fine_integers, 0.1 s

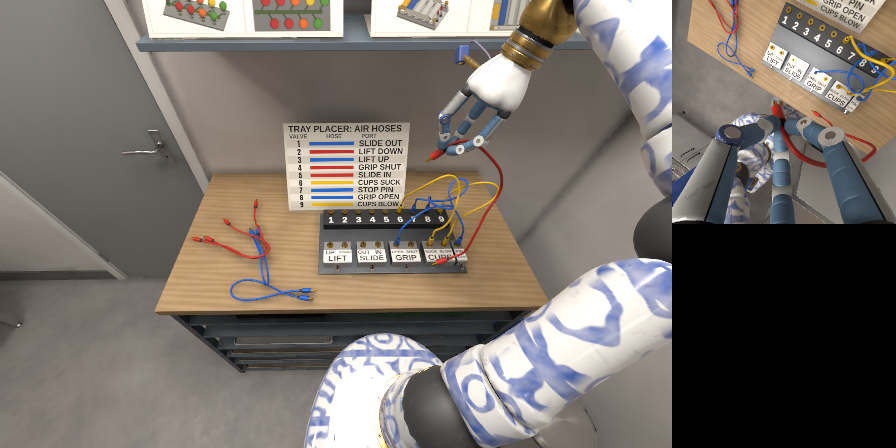R 451 -62 446, 1 33 -94, -3 -94 -33, 5, tips 0 -13 148, 7 5 147, -9 2 147. Base. Head 0 50. Camera 17 151 735, 64 0 -77, 0 -100 0
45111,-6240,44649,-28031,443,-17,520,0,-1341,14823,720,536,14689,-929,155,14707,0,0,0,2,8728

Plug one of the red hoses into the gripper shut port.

45122,-6051,43024,-28116,567,-40,0,0,-1215,14783,138,301,14390,-124,-115,14299,0,-4,0,0,8728
